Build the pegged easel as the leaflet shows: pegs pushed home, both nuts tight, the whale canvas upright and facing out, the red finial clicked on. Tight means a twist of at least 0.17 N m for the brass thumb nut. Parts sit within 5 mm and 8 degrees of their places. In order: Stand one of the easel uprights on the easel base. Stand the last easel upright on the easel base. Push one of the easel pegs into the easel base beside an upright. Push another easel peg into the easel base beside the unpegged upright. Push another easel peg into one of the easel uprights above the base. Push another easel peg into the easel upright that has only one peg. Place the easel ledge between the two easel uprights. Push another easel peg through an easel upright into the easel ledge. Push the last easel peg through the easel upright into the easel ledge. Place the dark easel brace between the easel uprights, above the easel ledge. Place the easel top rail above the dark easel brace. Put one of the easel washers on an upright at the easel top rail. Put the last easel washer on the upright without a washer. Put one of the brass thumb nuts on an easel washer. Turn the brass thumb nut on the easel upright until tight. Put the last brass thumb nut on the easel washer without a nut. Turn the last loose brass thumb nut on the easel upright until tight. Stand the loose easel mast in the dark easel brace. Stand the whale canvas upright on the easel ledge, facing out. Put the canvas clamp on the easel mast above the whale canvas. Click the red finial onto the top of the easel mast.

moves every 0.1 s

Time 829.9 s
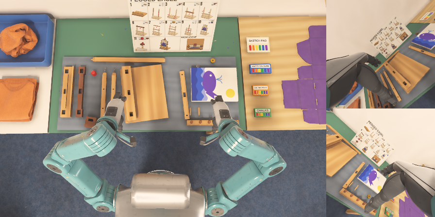C579 R549713284500600500503500600096t515488623i521606624m504606625e598713241 L461701284500600500497500400096t515512623i524395624m506394625e409702244

hold
hold
Li501500500
Li502500500m501500500
Lm502500500
Li502500500
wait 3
L499502501500501500500i500502501
L494512507500505501500t500495501i500509501m500506500
L488524514500510501500t500489501i500514501m500512500
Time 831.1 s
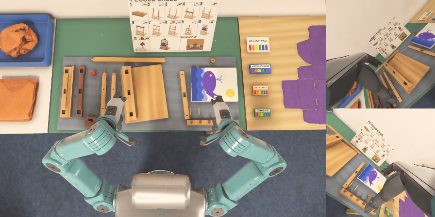C579 R549712284500600500503500600096t515488623i521606624m504606625e598713241 L459704286499600500492500400096t515509624i524401626m506397625e407704244

L483534520500515501500t500488501i500512500m500512500
L481537522501517501500t500487500i500510499m500512500
L481537522501518502500t500488500i500511500m500512500
L482535521500518501500t500488500i500512500m500512500
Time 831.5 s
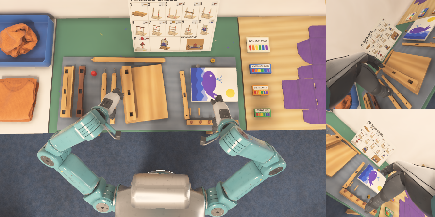C579 R549713284500600500503500600096t515488623i521606624m504606625e598713241 L452719295497600502468501405064t515494624i524416625m506413625e396717249

L483533521500518501500t500487500i500513500m500512500e478528501
L483531522500518500500t500489500i500512500m500512500
L485529521500518500500t500490500i500505500m500512500
L486529521500518500500t500491500i500505500m500505500
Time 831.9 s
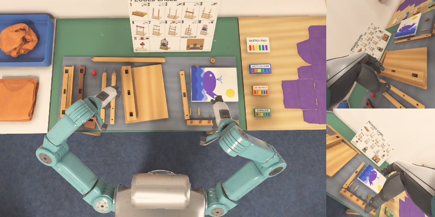C579 R549713284500600500503500600096t515488623i521606624m504606625e598713241 L445732304497600502444500417038t515481624i524428625m506427625e388728249

L487528521500518500500t500498500i500503500m500505500
L488526521500518500500t500497500
L489525520499518500500
L490525519499518500500t500490498i499505499m500505498
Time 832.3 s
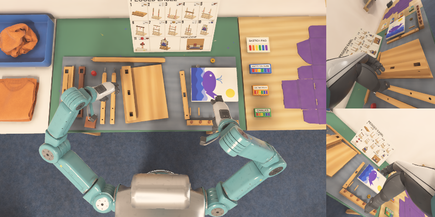C579 R549713284500600500503500600096t515488623i521606624m504606625e598713241 L440743312498600502425500434031t515477624i524431625m506431625e387737252

L491525518500518500500t500498500i500501500m500501500
L492525517500518500500i500499500m500499500
L493525516500518500500
L494525515500518500500
